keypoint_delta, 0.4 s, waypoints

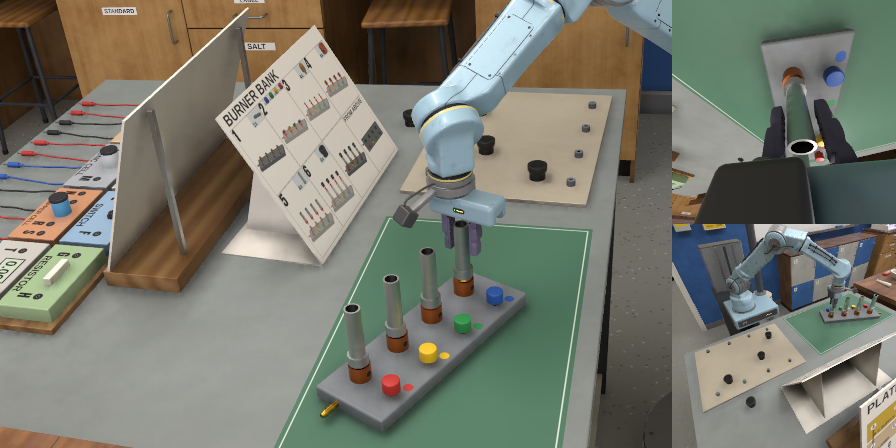R 92 748 1155, 0 100 0, 79 0 -61, 31. Base. Camera 860, -6 52 85, 99 11 0

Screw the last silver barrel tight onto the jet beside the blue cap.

R498500494489500479508500521 B500500500
